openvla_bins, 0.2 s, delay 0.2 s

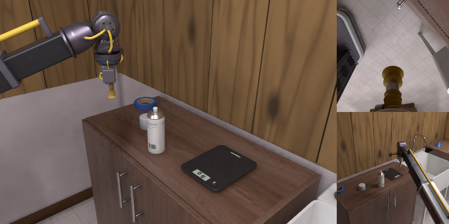R -157 -43 807, 1 90 43, 99 -5 9, 40. Camera 1461, -1 -90 -43

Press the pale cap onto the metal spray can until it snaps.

135 123 153 128 128 128 255
